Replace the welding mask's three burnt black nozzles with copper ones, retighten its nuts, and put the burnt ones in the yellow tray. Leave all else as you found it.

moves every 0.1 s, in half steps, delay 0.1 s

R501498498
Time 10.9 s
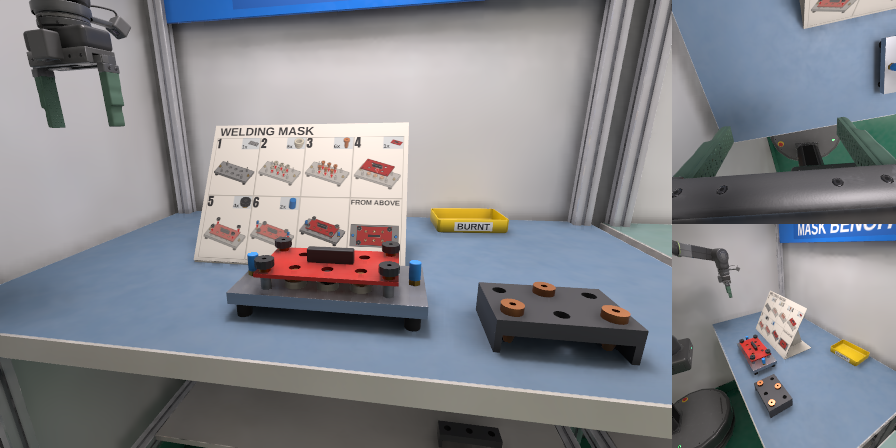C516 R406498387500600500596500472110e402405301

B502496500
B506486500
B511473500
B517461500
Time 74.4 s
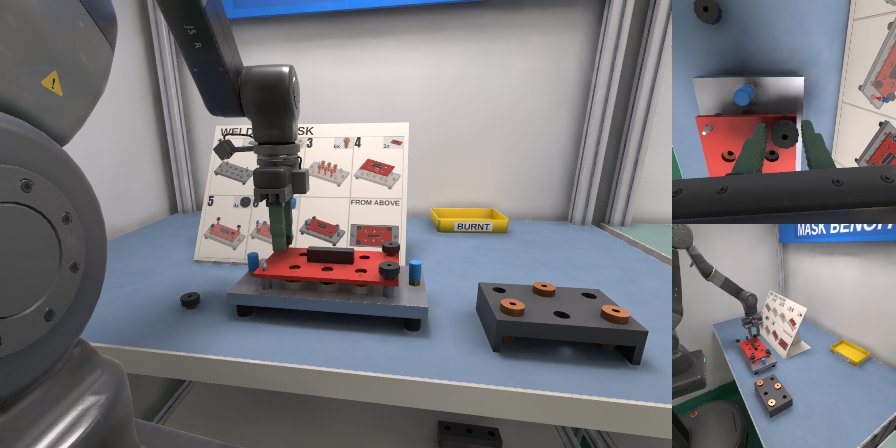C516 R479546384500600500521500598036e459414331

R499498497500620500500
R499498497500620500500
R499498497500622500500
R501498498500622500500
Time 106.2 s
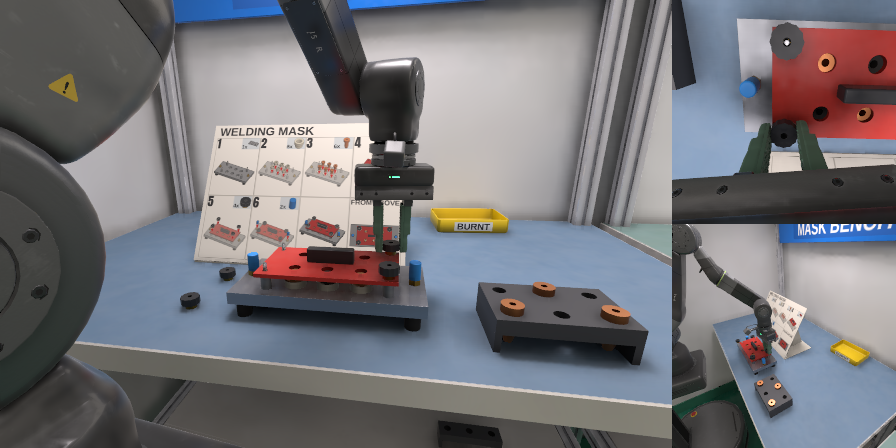C516 R522546376500600500400500504026e481418331

R499498497500408500500
R499498497500388500500
R499498497500380500500
R499498497500378500500
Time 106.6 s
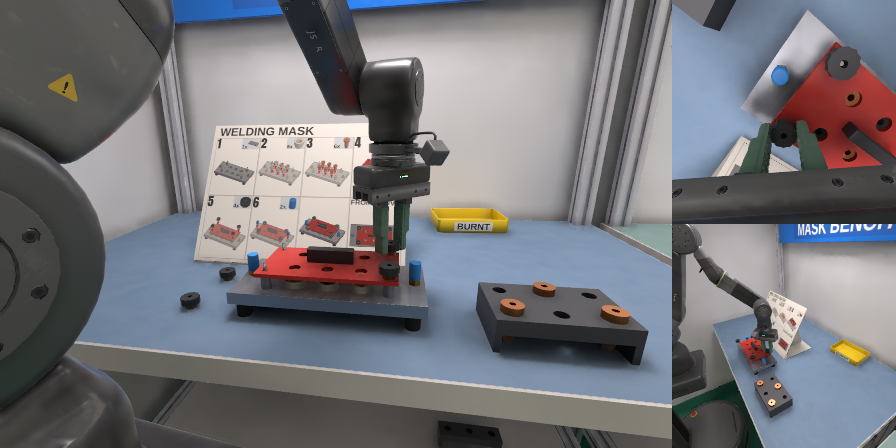C516 R522546376500600500421500438026e481418331

R499498497500378500500
R499498497500378500500
R499498497500376500500
R499498497500378500500
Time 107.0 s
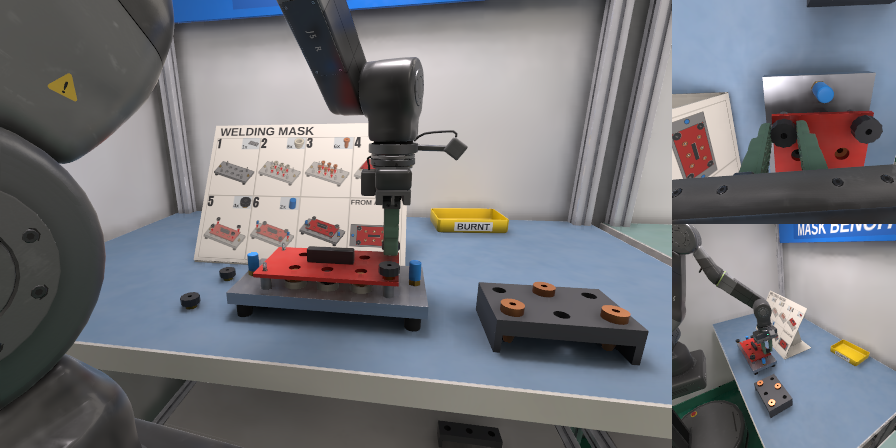C516 R522546376500600500488500401026e481418331

R499498497500380500500
R499498497500378500500
R498498499500378500500
R498498499500380500500
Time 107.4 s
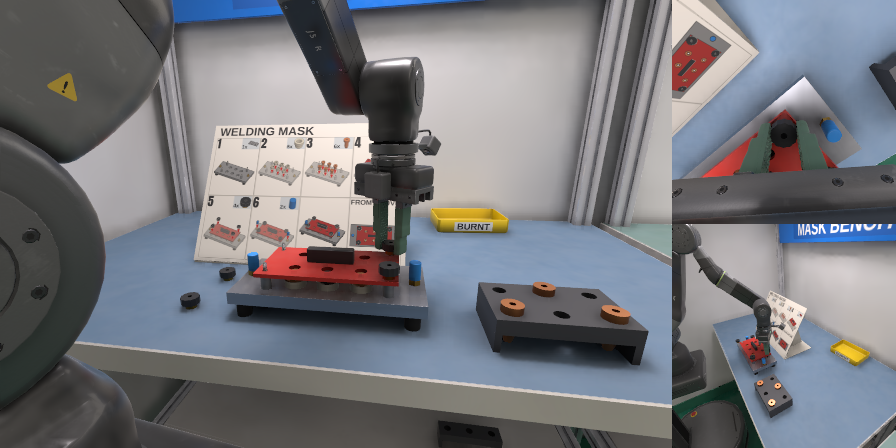C516 R522546376500600500578500437026e481418331

R498498499500380500500
R498498499500378500500
R498498499500378500500
R498498499500378500500
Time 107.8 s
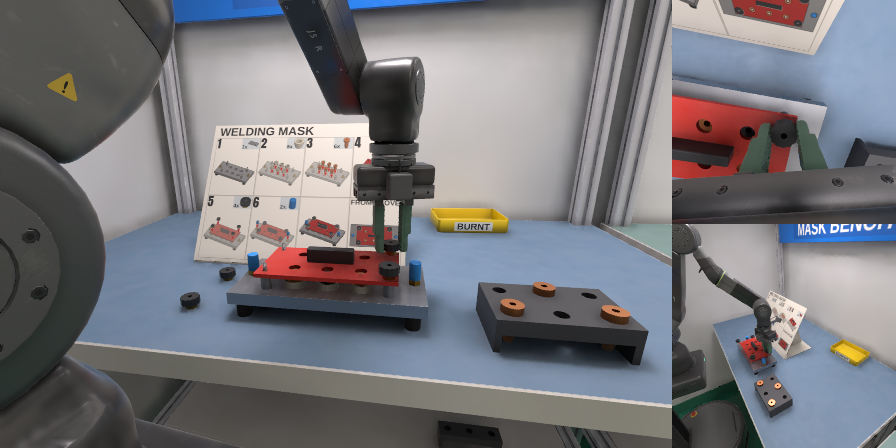C516 R522546376500600500598500520026e481418331

R498498499500378500500
R498498499500380500500
R498498499500380500500
R498498499500378500500
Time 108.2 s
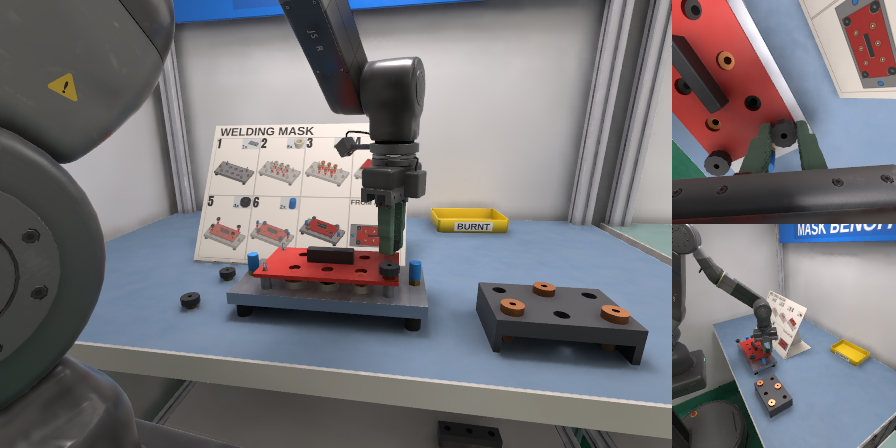C516 R522546376500600500546500589026e481418331

R498498499500378500500
R497498498500382500500
R497498498500398500500
R497498498500422500510
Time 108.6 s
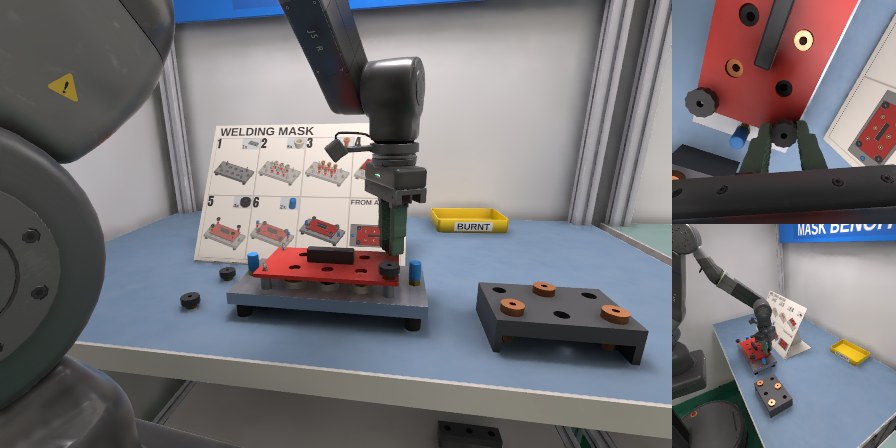C516 R522546376500600500470500596026e481418331

R497498498500456500500
R497498498500484500500
hold
hold
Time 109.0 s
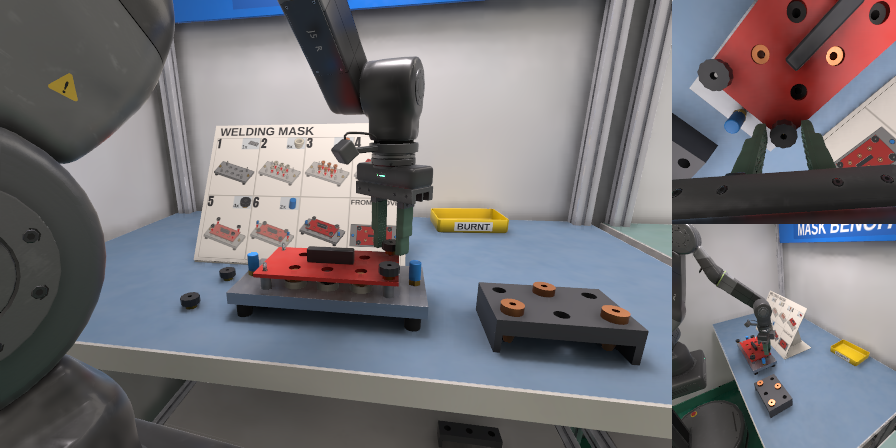C516 R522546376500600500437500578036e481418331

hold
R499500497500530500500
R499500497500564500500
R499498497500592500500
R498498499500610500500
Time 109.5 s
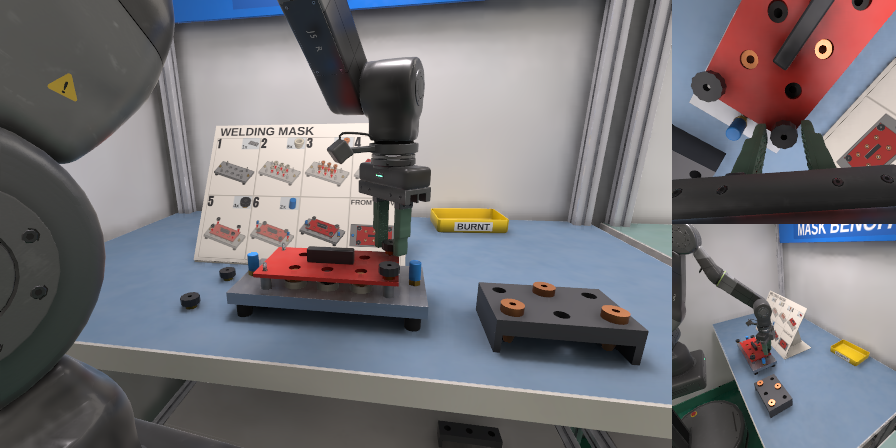C516 R522546376500600500456500590036e481418331

R498498499500618500500
R498500499500620500500
R499498497498622499500
R499498497498622499500
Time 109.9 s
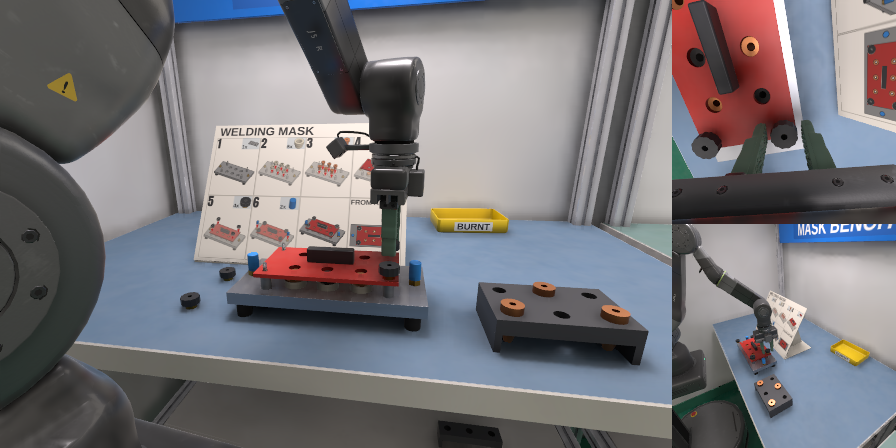C516 R522546376500600500527500596036e481418331

R498498499500620500500
R498500499501620498500
R499500497500622500500
R498498499500622500500
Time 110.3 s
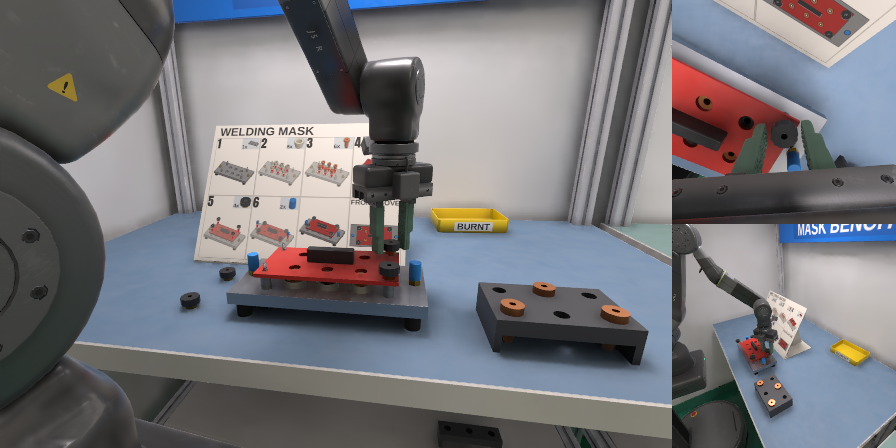C516 R522546376500600500596500529036e481418331

R500498500500622500500
R498498499500620500500
R499498497500620500500
R499498497500620500500
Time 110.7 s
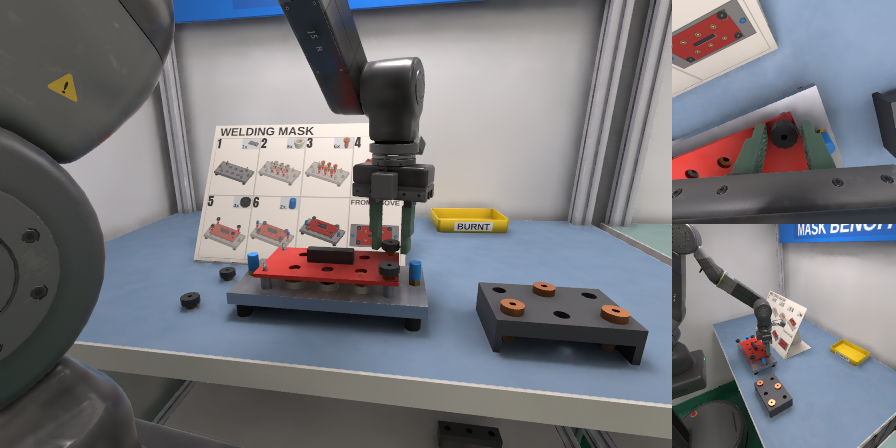C516 R522546376500600500582500443036e481418331

R498498499500622500500
R498500499500622500500
R498500499500620500500
R499498497500620500500
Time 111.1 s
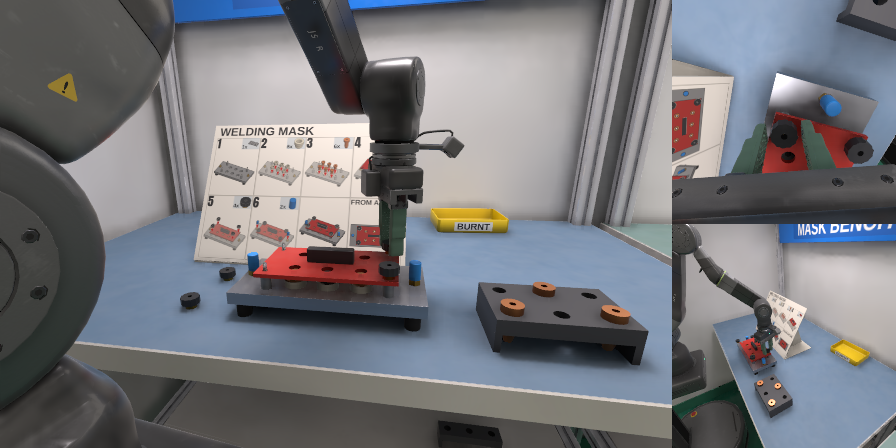C516 R522546376500600500507500400036e481418331

R499498497501622498500
R498498499501622498500
R497498498500620500500
R498498499500618500500
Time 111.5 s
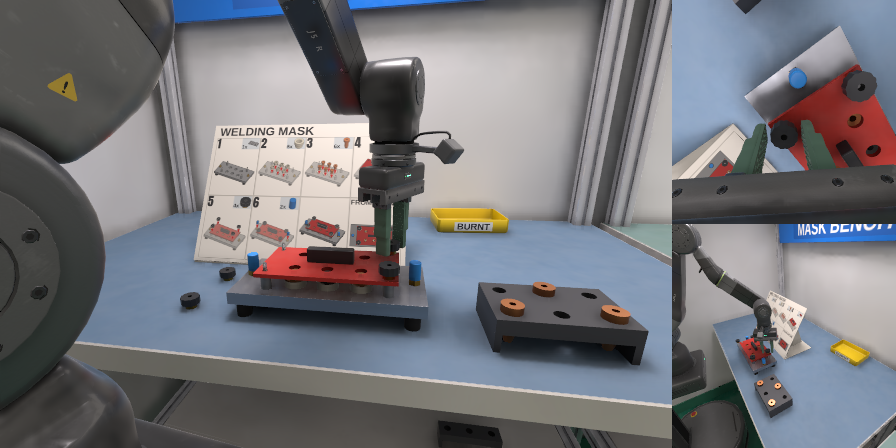C516 R522546376500600500427500432036e481418331

R499498497500602500500
R498500499500578500465
R498500499500544500500
hold
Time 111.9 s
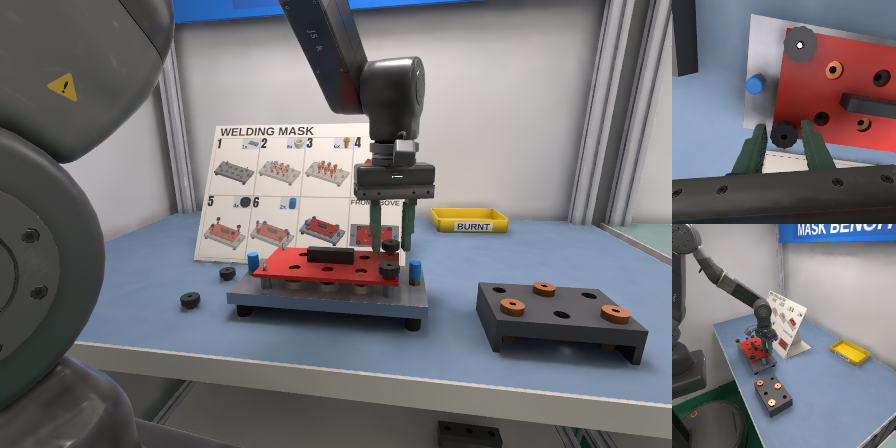C516 R522546376500600500400500499036e481418331

R499498497501502498500
hold
R499498497500500500500
hold
hold
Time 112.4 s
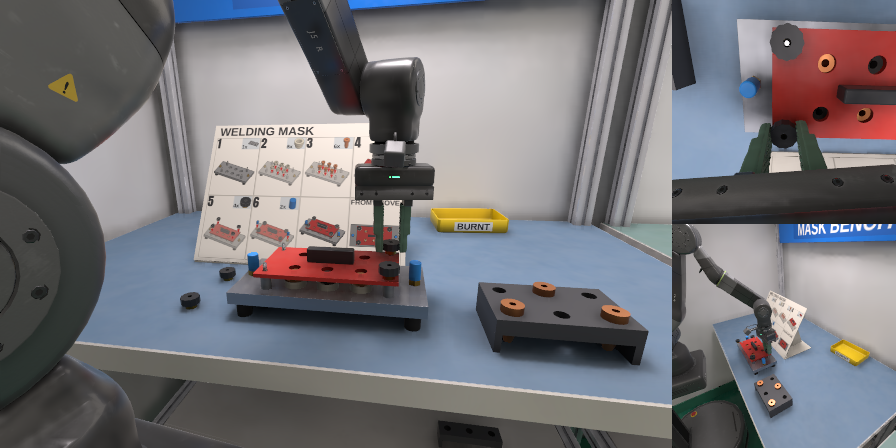C516 R522546376500600500400500506025e481418331

R499498497500472500500
R499498497500440500500
R499498497500410500500
R499498497500392500500
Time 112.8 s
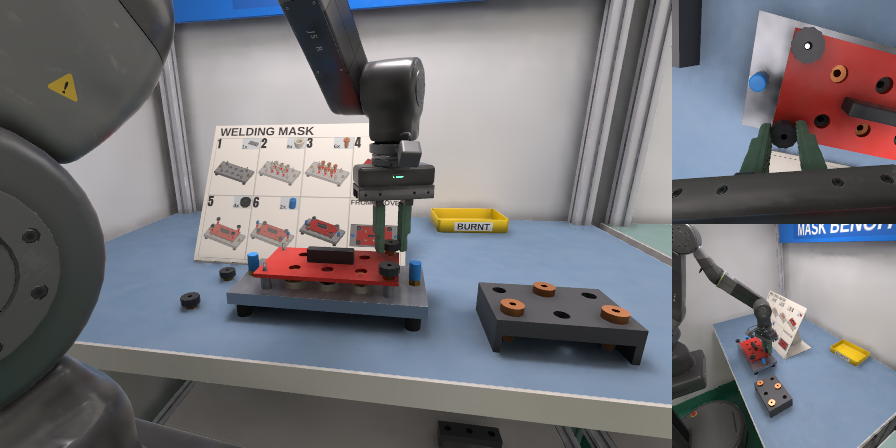C516 R522546376500600500401500485025e481418331

R499498497500384500500
R499498497500382500500
R499498497500382500500
R499498497500382500500
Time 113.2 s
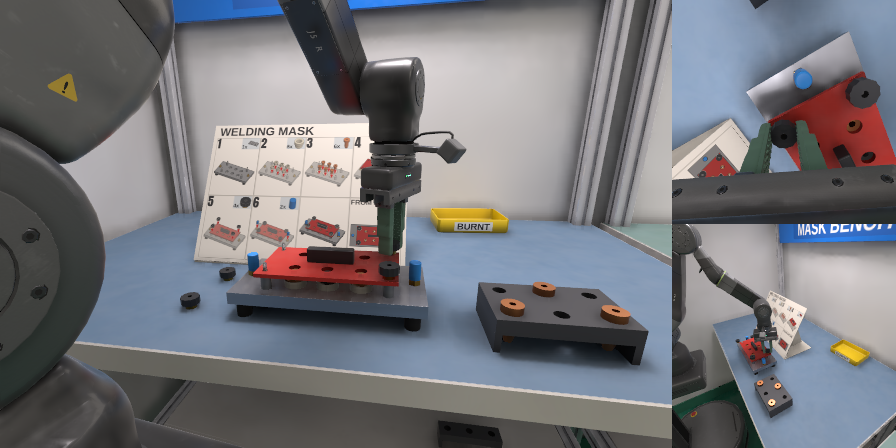C516 R522546376500600500443500418025e481418331

R499498497500382500500
R499498497500382500500
R499498497500384500500
R499498497500384500500
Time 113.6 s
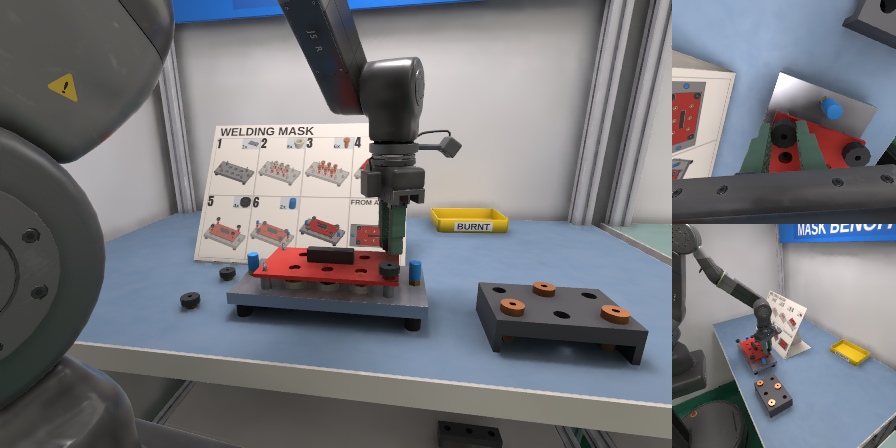C516 R522546376500600500526500403025e481418331

R499498497500384500500
R498498499500382500500
R498498499500382500500
R498498499500384500500
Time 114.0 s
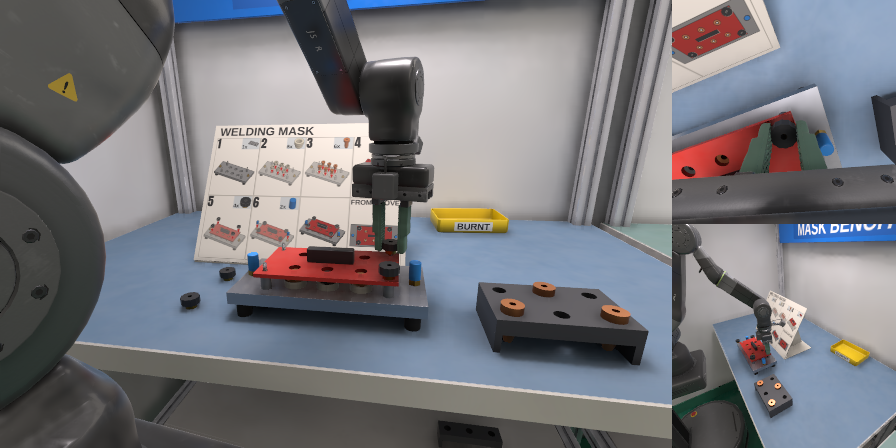C516 R522546376500600500594500466025e481418331

R498498499500384500500
R498498499500384500500
R498498499500384500500
R498496499500382500500
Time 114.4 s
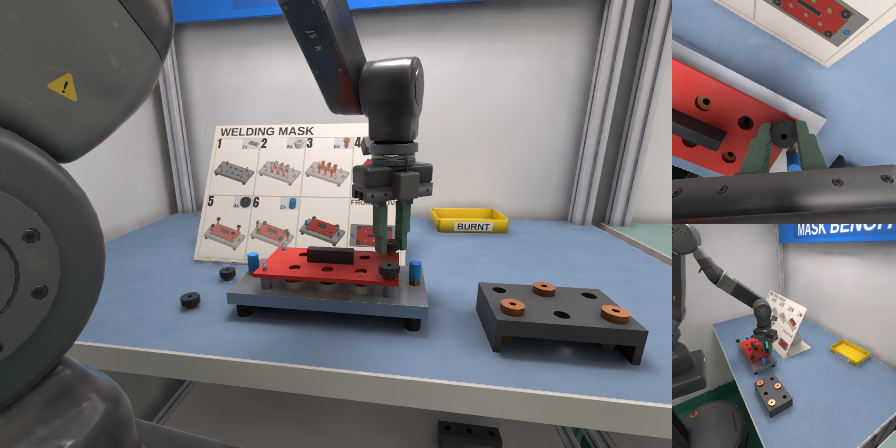C516 R522546376500600500587500549025e481418331

R498496499499382502500
R498494499500386500500
R499494497500402500500
R499494497500424500500
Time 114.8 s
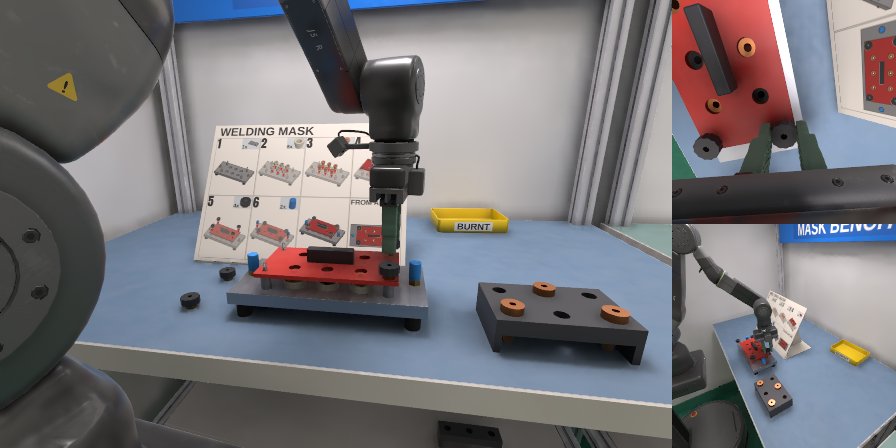C516 R522546376500600500522500598025e481418331

R499496497500458500500
R498498499
R498500499500498500500
hold
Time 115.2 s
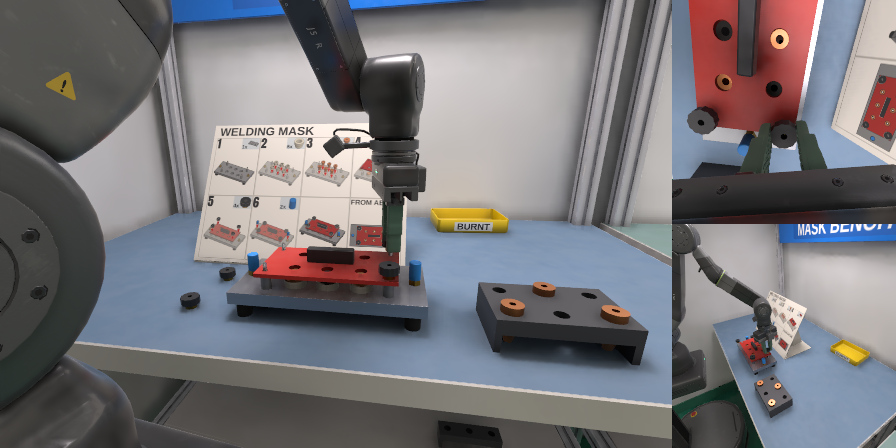C516 R522545376500600500496500600025e481417330

hold
R499486497
R499474497500504500500
R504462500500522500500
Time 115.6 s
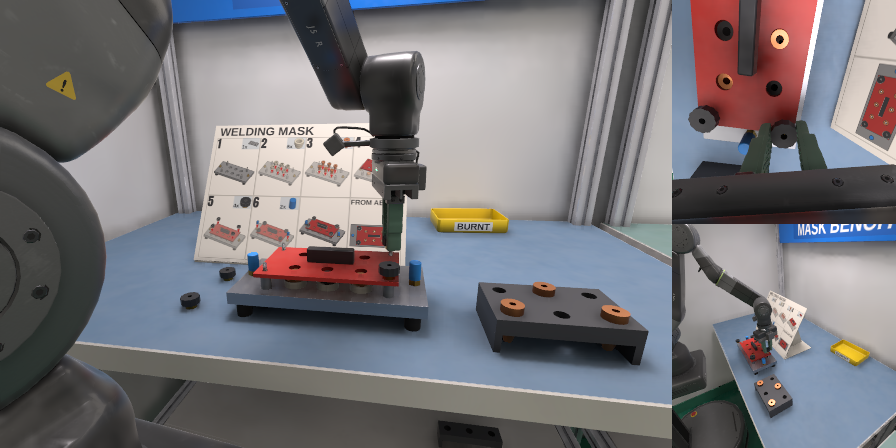C516 R522544376500600500496500600025e480417330

R516458505500544500500
R546470520500570500500
R577488533500590500500
R598500539500600500500
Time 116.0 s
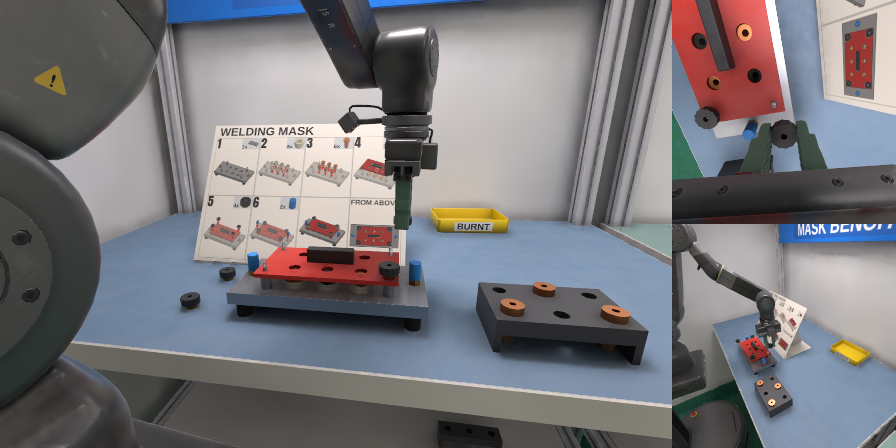C516 R529537379500600500534500594025e481416327

R602504542501604498500
R600506541501604498500
R594510539501602498500
R578528531500602500500
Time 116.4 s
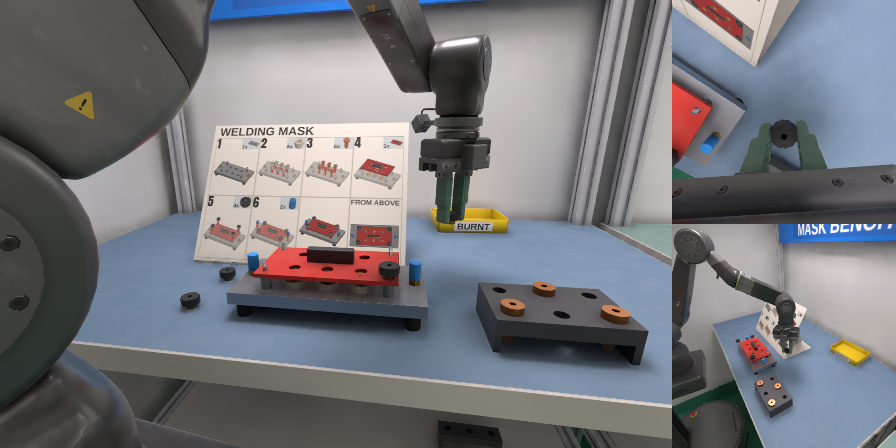C516 R548538387500600500585500552025e493425336

R557550522500602500500
R532572513499600497500
R512586503499594497500
R500580500501580498500
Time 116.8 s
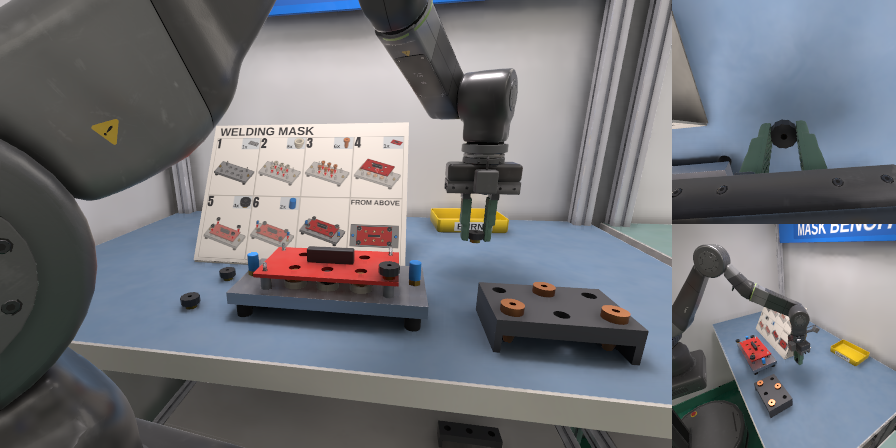C516 R562551392500600499596500472025e503436343

R498562499500560500500
R497540498500534500500
R497526498501514498510
R497510498
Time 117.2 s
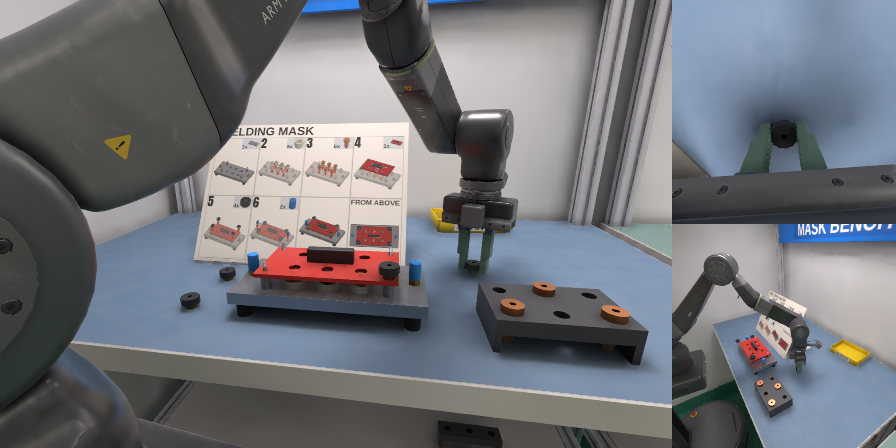C516 R562563392500600499579500439025e507443348

R498502499
hold
hold
hold
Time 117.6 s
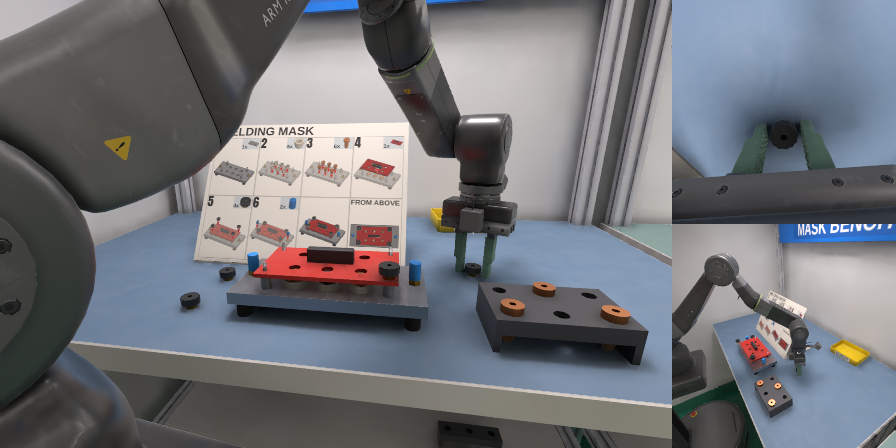C516 R562564392500600500579500438035e507444349

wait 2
R498482499500510500500
R498462499500524500500
R497430498500546500500
R493406496500566500500
R476398482500584500500
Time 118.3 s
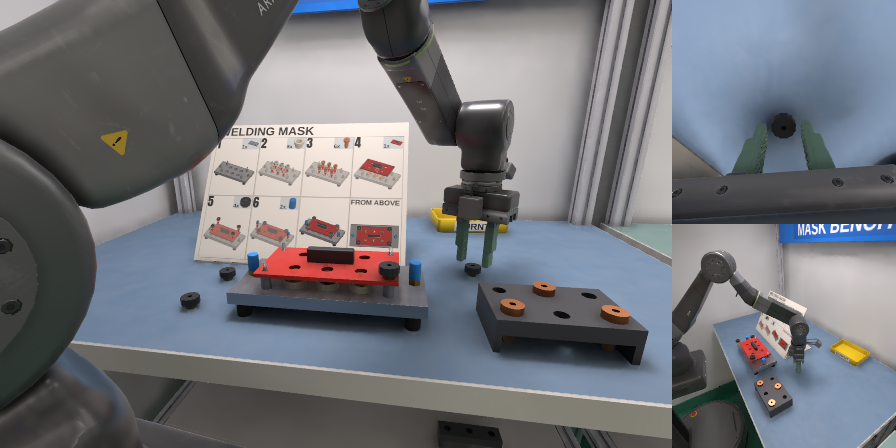C516 R562556392500600500566500425035e505440346

R456410462500598500500
R432438442500600500500
R415470429500594500500
R406490421500588500500
